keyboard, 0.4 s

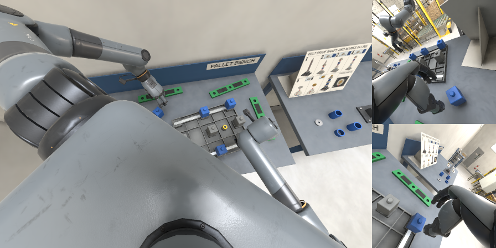R 349 636 211, 0 100 0, 94 0 33, 57, tips 17 10 124, 27 83 125, 6 83 124, -13 40 67. L -157 660 402, 1 100 0, -79 0 62, 60, tips 16 -9 123, 27 -85 125, 6 -85 125, -13 -40 66. Base. Head 36 68. Camera 809, 0 93 38, 100 0 0

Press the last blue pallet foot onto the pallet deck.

L> a12 f42 s10 e2
